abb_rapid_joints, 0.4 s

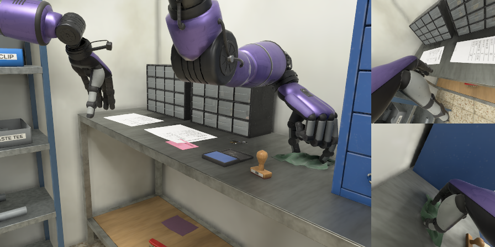R joints 28 12 27 64 -39 -101 100, 614 -820 906, 0 0 -100, -69 -72 0, 41, tips 26 35 218, 26 129 219, 11 76 130, -17 70 116, -37 68 105. L joints 63 13 -92 87 25 -75 85, 764 -25 1008, 0 0 -100, -100 0 0, 168, tips 26 19 216, 37 -182 218, 7 -183 219, -22 -184 213, -49 -181 180. Torso joints 795. Camera -349 -502 1207, 97 11 -22, 11 -99 1
T_ROB_R: MoveAbsJ [27.8,11.7,26.5,64.2,-38.7,-101.5,100.2], vmax, fine, tool0;
T_ROB_R: g_MoveTo 41.4;
T_ROB_R: Set_thumb [26.4,34.8,217.6];
T_ROB_R: Set_index [26.0,129.0,219.1];
T_ROB_R: Set_middle [11.1,76.0,129.9];
T_ROB_R: Set_ring [-17.4,70.0,115.6];
T_ROB_R: Set_little [-37.1,68.4,104.7];
T_ROB_L: MoveAbsJ [62.5,13.4,-92.0,87.4,25.3,-74.6,85.1], vmax, fine, tool0;
T_ROB_L: g_MoveTo 168.0;
T_ROB_L: Set_thumb [26.4,18.6,216.2];
T_ROB_L: Set_index [36.8,-182.5,218.3];
T_ROB_L: Set_middle [7.0,-183.1,219.2];
T_ROB_L: Set_ring [-21.9,-183.9,212.8];
T_ROB_L: Set_little [-49.0,-180.8,180.0];
Set_torso [795.1];

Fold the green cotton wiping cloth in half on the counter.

T_ROB_R: MoveAbsJ [28.0,11.6,26.7,63.4,-38.5,-101.0,101.1], vmax, fine, tool0;
T_ROB_R: g_MoveTo 49.4;
T_ROB_R: Set_thumb [26.4,29.7,217.5];
T_ROB_R: Set_index [26.0,133.6,220.0];
T_ROB_R: Set_middle [10.9,76.1,129.5];
T_ROB_R: Set_ring [-17.2,70.4,115.7];
T_ROB_R: Set_little [-37.1,68.4,104.9];
T_ROB_L: MoveAbsJ [62.6,13.3,-92.0,87.2,25.3,-74.6,85.0], vmax, fine, tool0;
